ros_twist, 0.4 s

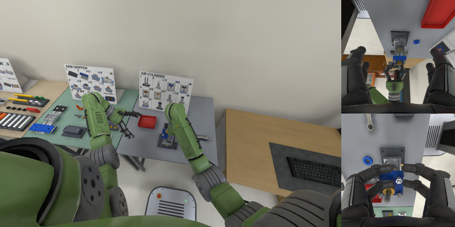R 436 41 151, 0 1 -100, -100 0 0, 15, tips 18 -15 130, 18 15 130, -18 16 130, -18 -16 130. L 449 281 201, 0 -65 -76, 100 0 0, 126, tips 18 74 147, 18 -74 147, -18 -74 147, -18 74 147. Base. Camera 106 12 847, 58 8 -81, 14 -99 0

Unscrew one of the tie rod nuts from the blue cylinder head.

right_twist: {linear: {x: -0.023, y: 0.006, z: 0.003}, angular: {x: -0.01, y: 0.02, z: -1.33}}
right_gripper: {position: 0.015}
right_thumb: {thumb_x: 0.000, thumb_y: 0.000, thumb_z: 0.000}
right_index: {index_x: 0.000, index_y: 0.000, index_z: 0.000}
right_middle: {middle_x: 0.000, middle_y: -0.003, middle_z: 0.001}
right_ring: {ring_x: 0.000, ring_y: 0.000, ring_z: 0.000}
left_twist: {linear: {x: 0.000, y: 0.000, z: 0.000}, angular: {x: 0.00, y: 0.00, z: 0.00}}
left_gripper: {position: 0.126}
left_thumb: {thumb_x: 0.000, thumb_y: 0.000, thumb_z: 0.000}
left_index: {index_x: 0.000, index_y: 0.000, index_z: 0.000}
left_middle: {middle_x: 0.000, middle_y: 0.000, middle_z: 0.000}
left_ring: {ring_x: 0.000, ring_y: 0.000, ring_z: 0.000}
cmd_vel: {linear: {x: 0.000, y: 0.000}, angular: {z: 0.000}}
